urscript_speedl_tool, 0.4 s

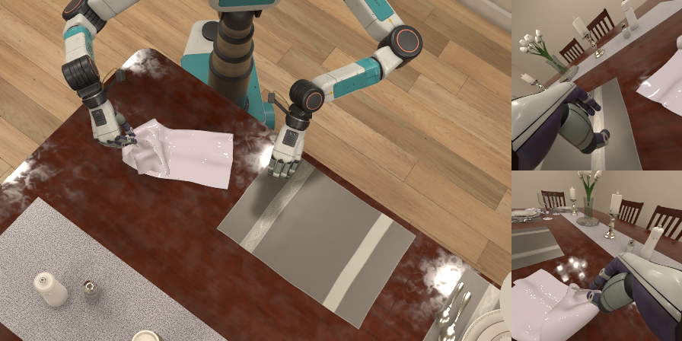R -160 1422 705, 53 84 2, 5 0 -100, 0, tips 16 39 123, 21 53 120, 3 49 123, -12 48 120, -28 61 108. L 231 1462 674, -6 99 -12, 31 13 94, 39, tips 15 -22 121, 21 -76 123, 4 -76 122, -12 -78 120, -27 -79 106. Camera 1557, 11 91 40, 99 -12 0

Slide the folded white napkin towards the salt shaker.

speedl(in_tool([-0.144, -0.002, 0.030, 0.01, 0.34, 0.00]), a=5) # right
rq_move(255) # right
set_thumb([0.000, 0.000, 0.000]) # right
set_index([0.000, 0.000, 0.000]) # right
set_middle([0.000, 0.000, 0.000]) # right
set_ring([0.000, 0.000, 0.000]) # right
set_little([0.000, 0.000, 0.000]) # right
speedl(in_tool([0.129, 0.004, 0.014, -0.15, -0.04, -0.32]), a=5) # left
rq_move(131) # left
set_thumb([0.000, 0.012, 0.002]) # left
set_index([0.000, -0.005, 0.000]) # left
set_middle([0.000, -0.003, 0.001]) # left
set_ring([0.000, 0.000, 0.000]) # left
set_little([0.000, 0.000, 0.000]) # left
